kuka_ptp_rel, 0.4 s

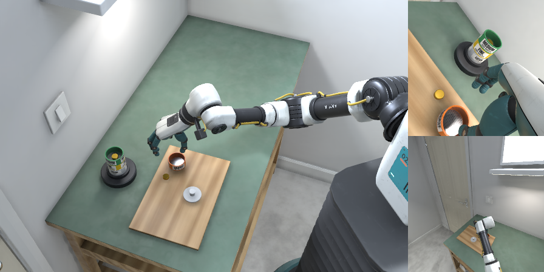R joints 14 41 106 28 -81 24, 492 -439 87, 0 -1 -100, 97 -26 1, 62, tips 15 11 125, 23 87 125, 6 87 125, -10 41 65, -22 39 58. Torso joints 387. Base. Camera 661 352 1103, -21 -61 -76, -95 32 1

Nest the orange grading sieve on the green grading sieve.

PTP_REL {A1 -3.79, A2 0.20, A3 0.69, A4 -0.81, A5 3.07, A6 1.18}
GRIP(72.3)
SET_thumb({thumb_x 0.1, thumb_y -14.8, thumb_z -0.2})
SET_index({index_x 0.7, index_y 6.1, index_z -0.1})
SET_middle({middle_x 0.0, middle_y 6.3, middle_z 0.7})
SET_ring({ring_x 0.0, ring_y -0.5, ring_z 2.3})
SET_little({little_x -0.1, little_y 0.3, little_z 2.2})
